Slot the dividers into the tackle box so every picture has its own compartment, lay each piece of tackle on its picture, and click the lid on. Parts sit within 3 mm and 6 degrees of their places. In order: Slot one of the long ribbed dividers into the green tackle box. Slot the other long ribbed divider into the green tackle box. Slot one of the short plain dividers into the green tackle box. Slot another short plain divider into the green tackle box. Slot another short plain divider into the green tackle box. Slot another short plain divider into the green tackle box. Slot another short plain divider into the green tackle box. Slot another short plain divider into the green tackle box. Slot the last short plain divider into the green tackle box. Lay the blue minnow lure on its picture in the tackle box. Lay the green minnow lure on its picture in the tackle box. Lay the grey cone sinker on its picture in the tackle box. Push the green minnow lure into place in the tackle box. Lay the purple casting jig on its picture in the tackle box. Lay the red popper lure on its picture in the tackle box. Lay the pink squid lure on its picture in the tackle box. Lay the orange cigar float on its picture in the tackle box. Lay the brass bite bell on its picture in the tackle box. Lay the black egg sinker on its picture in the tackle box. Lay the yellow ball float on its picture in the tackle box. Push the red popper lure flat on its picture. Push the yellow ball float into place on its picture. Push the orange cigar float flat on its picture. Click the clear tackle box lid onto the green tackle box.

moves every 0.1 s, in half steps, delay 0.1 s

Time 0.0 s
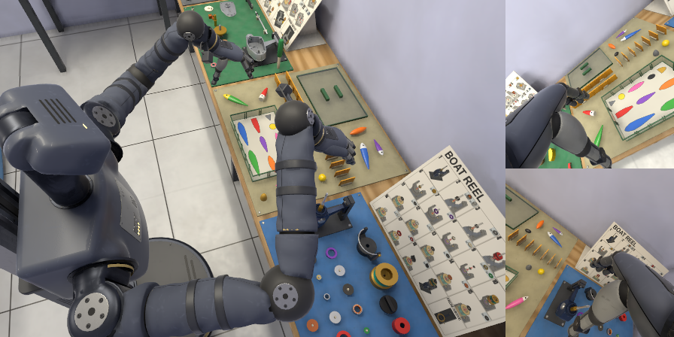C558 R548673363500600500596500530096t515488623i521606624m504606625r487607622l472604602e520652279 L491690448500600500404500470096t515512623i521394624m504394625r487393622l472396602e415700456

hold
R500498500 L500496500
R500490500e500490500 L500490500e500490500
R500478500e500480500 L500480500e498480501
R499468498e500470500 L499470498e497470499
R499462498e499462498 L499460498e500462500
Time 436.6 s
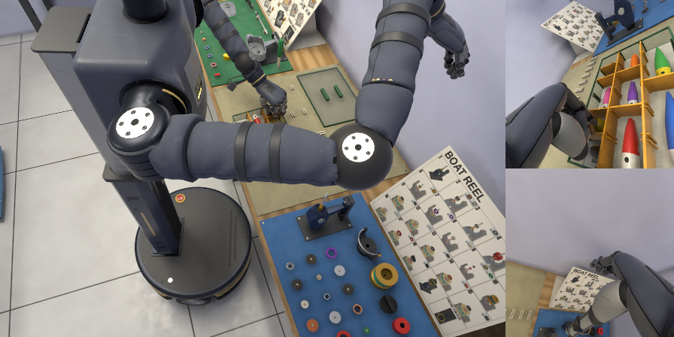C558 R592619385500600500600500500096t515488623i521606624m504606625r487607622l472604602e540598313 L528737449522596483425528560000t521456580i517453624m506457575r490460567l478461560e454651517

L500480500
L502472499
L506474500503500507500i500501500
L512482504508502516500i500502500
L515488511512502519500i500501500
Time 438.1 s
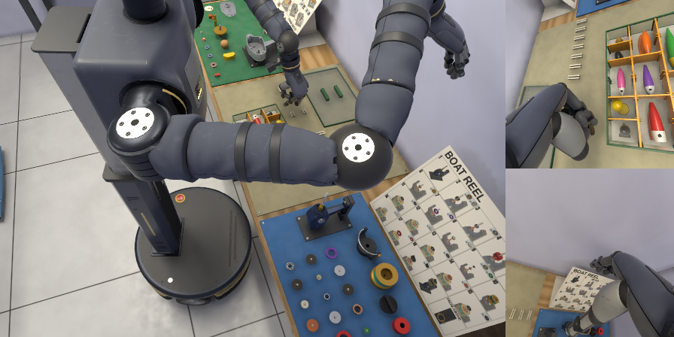C558 R592619385500600500600500500096t515488623i521606624m504606625r487607622l472604602e540598313 L538729459471595512427470561000t521456580i518452625m506457575r490460567l478461560e484637519

hold
hold
hold
L499502498
L496502495498500494500
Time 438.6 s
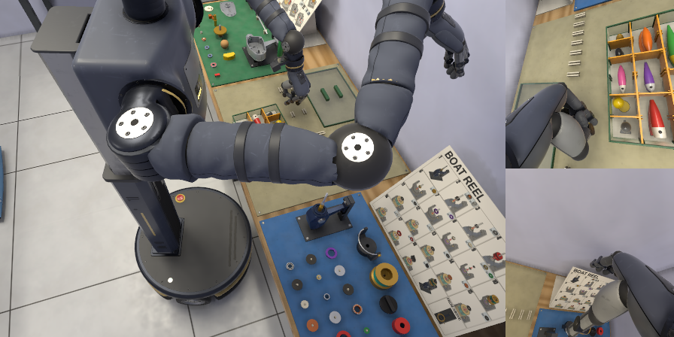C558 R592619385500600500600500500096t515488623i521606624m504606625r487607622l472604602e540598313 L538729460468594513428466561000t521456580i518452625m506457575r490460567l478461560e487638518

L492502490492500486500
L487502483486500475500
L483502479482498468500
L483504477481498467500
L484508476480500465500
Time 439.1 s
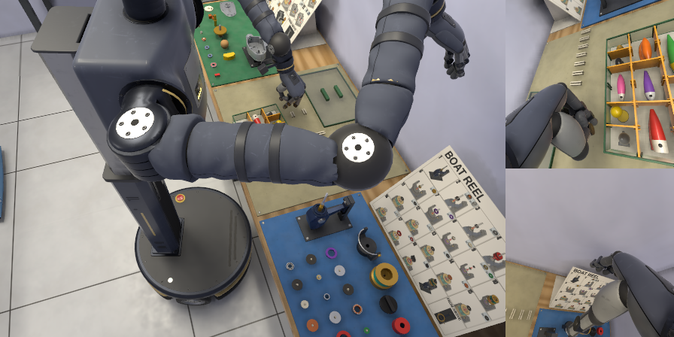C558 R592619385500600500600500500096t515488623i521606624m504606625r487607622l472604602e540598313 L536730455486599503423487562000t521456580i518452625m506457575r490460567l478461560e481637520

L484510476481500467500
L483510477482500470500
L487510482484500474500
L487510483484500476500
L491508486488500481500
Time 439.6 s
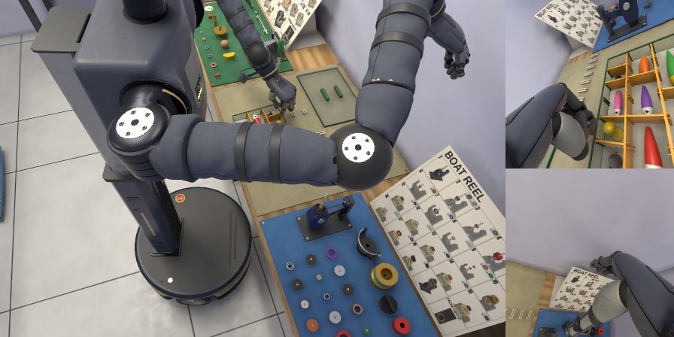C558 R592619385500600500600500500096t515488623i521606624m504606625r487607622l472604602e540598313 L533732449513598487424519562000t521456580i518452625m506457575r490460567l478461560e469642521

L492506495493500488500
L497504499
hold
hold
hold
